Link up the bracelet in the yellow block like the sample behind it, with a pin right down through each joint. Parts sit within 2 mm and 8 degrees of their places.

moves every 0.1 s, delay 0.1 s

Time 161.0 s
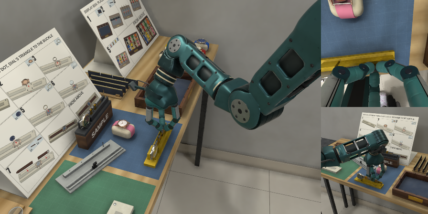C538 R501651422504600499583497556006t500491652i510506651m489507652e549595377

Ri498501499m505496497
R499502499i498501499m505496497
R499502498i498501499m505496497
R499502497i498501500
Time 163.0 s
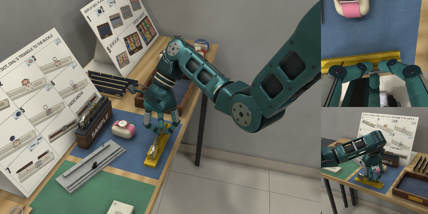C538 R500652419504600499583497556015t500486652i514508652m485509652e550596375

Ri500500501
Rt500499500
hold
hold
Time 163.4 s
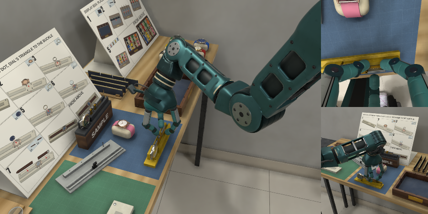C538 R500652420504600499583497556022t500481652i517510653m483510653e550596375

R500496500
R499491499
R496488498
R490487496500501500500t500502500i497498500m503498500
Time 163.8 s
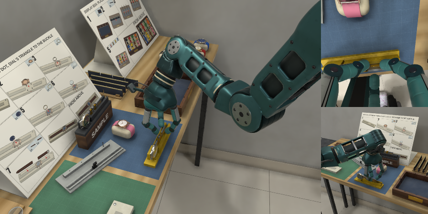C538 R500650419504600499583497556022t500481652i517510653m483510653e550596375

R477488492500502501500i497498499m503498499
R465492487500503501500t500503499i495497498m505497498
R458498484500503501500t500503500i498499500m502499500
R457502483501502502500t500502499i496498499m503498499
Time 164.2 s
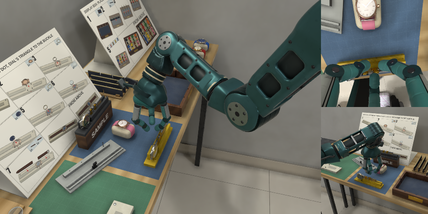C538 R491646416503600499584498554016t500483652i514508652m486508652e546595375

R459503483501502502500t500500501i500500501m500500501
R461504483500503502500t500501500i498499499m502499499
R465505485500503502500t500502500i497498499m503498499
R470506487501502502500t500501500i501501500m499500500
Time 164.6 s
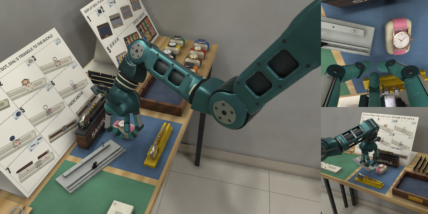C538 R473647409502600500586499551012t500485652i512507652m488507652e537592375

R478506490i502501501m498501501
R486505494
R493503497
hold
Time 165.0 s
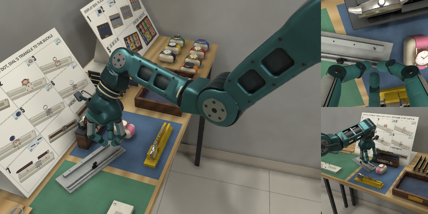C538 R463650404500600500587499549012t500486652i512507652m488507652e532590374

hold
hold
R494502506
R488504510
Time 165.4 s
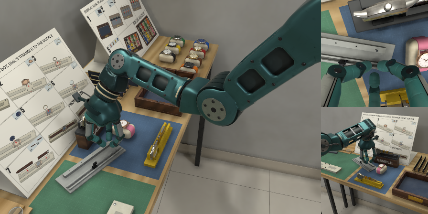C538 R462650404500600500587500549013t500486652i513507652m487507652e532590374

R487506510
R490508507
R495509505
R498509502
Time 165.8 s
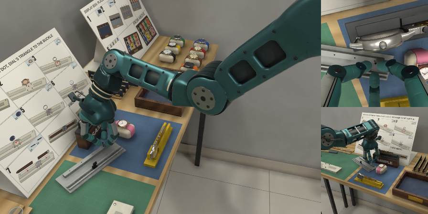C538 R458652407500600500587500549013t500486652i513507652m487507652e526585378

R499507500
R500505499
R500504500
hold
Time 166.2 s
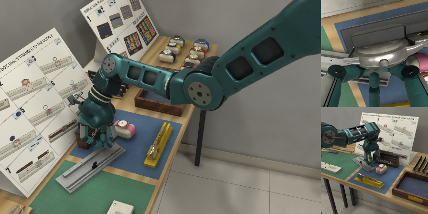C538 R457655408500600500587500549013t500486652i513507652m487507652e525584379

hold
Rt500502500i498499500m502499500
Rt500504500i496498500m504498500
hold
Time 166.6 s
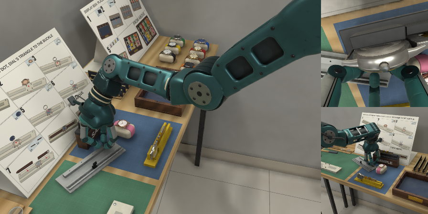C538 R457656408500600500587500549011t500486652i512507652m488507652e525584379

Rt500504500i500500499m504498500
Rt500504500i501500499m504498500
Rt500504500m501500500
Rt500504500
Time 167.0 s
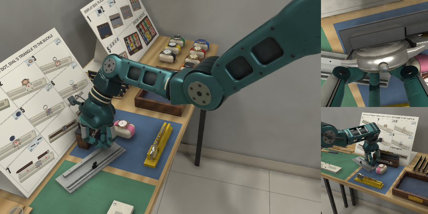C538 R457656408500600500587500549005t500491652i511507652m491505653e525584379

Rt500501499i497499499m504498498
Rt500502498i496498498m505497497
R500500500t500502498i495497498m506496497
R500497501i497498499
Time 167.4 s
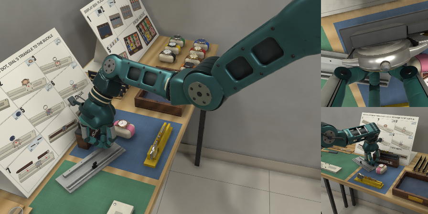C538 R457656408500600500587500549001t500493652i510506651m493504652e525584379

R500493501
R502491501m502499499
R505490501
R514489502500502500500
